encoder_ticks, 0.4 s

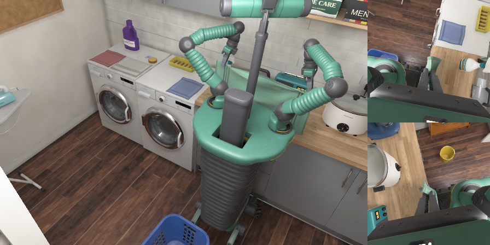R joints 110 42 143 123 -36 103 -52, 262 -269 1296, 0 -25 -97, -100 0 0, 6. L joints 103 49 141 123 -40 107 -48, 263 272 1294, 0 25 -97, 100 0 0, 7. Torso joints 752. Base. Camera -1239 -386 2205, 64 40 -66, 54 -84 1
3303,2530,3679,3442,1644,3216,1452,6,3218,2601,3648,3448,1598,3268,1505,7,752,0,0,2048

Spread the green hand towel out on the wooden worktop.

3301,2524,3683,3441,1647,3216,1455,6,3221,2607,3646,3449,1593,3270,1500,8,752,0,-52,2049
